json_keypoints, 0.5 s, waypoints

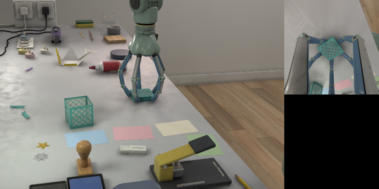R 597 -131 764, 0 0 -100, -71 71 0, 70, tips 0 -42 191, 37 -12 191, 24 33 191, -24 33 191, -38 -12 191. Camera 71 791 1212, 46 -80 -39, -86 -51 3
{"arm": {"points": [597.0, -130.7, 883.8, 628.7, -162.7, 763.9, 565.3, -99.4, 763.7], "thumb": [0.0, -41.9, 191.3], "index": [37.3, -12.1, 190.8], "middle": [23.8, 32.7, 191.0], "ring": [-23.9, 32.9, 190.9], "little": [-37.9, -12.3, 190.9]}}

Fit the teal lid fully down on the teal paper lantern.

{"arm": {"points": [599.4, -121.1, 946.7, 626.4, -145.3, 826.3, 572.8, -93.3, 827.0], "thumb": [0.0, -33.4, 189.5], "index": [29.9, -9.6, 189.2], "middle": [18.8, 25.1, 189.3], "ring": [-18.9, 26.2, 189.3], "little": [-29.3, -9.8, 189.2]}}
